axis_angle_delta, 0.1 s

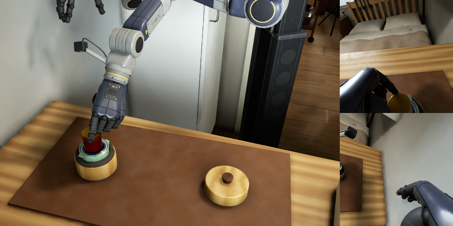R 555 9 310, 2 7 -100, 90 44 5, 96, tips 15 -12 123, 21 106 124, 4 106 125, -13 107 122, -28 104 102. L 588 333 131, 40 -8 -91, -19 -98 1, 26, tips 15 -18 124, 15 -73 125, 6 -45 62, -10 -43 56, -22 -42 51. Camera 583 1025 676, -22 -78 -59, -96 27 0

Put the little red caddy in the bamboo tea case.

right position: 0.0 0.0 0.0; rotation: 0.12 -0.94 -0.32 0.1
left position: 0.0 0.0 -1.0; gripper: 1.1; thumb: 0.1 -1.4 -0.3; index: 0.1 1.5 -0.3; middle: 0.0 0.0 0.0; ring: 0.0 0.0 0.0; little: 0.0 0.0 0.0
